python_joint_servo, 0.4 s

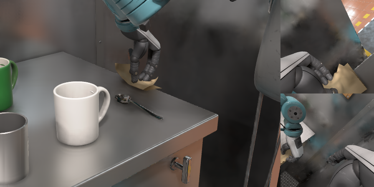R joints 20 -5 -27 130 -14 -115 18, 398 -97 216, 0 0 -100, 100 0 0, 96, tips 15 -12 123, 21 106 124, 4 106 125. L joints 53 9 -64 55 67 -63 -53, 492 36 11, 4 21 -98, -5 98 20, 19, tips 15 -29 124, 20 -63 125, 4 -63 125. Torso joints 464. Camera -209 740 400, 65 -65 -40, -70 -71 2
right.servo_j([0.350, -0.088, -0.467, 2.277, -0.245, -2.002, 0.319])
right.gripper.move(0.096)
right.move_thumb(0.015, -0.012, 0.123)
right.move_index(0.021, 0.106, 0.124)
right.move_middle(0.004, 0.106, 0.125)
left.servo_j([0.920, 0.151, -1.118, 0.968, 1.162, -1.103, -0.929])
left.gripper.move(0.019)
left.move_thumb(0.015, -0.029, 0.124)
left.move_index(0.020, -0.063, 0.125)
left.move_middle(0.004, -0.063, 0.125)
torso.move(0.464)

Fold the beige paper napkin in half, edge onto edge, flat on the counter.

left.servo_j([0.847, 0.213, -0.976, 0.962, 1.356, -1.059, -1.114])
left.move_index(0.021, -0.063, 0.125)
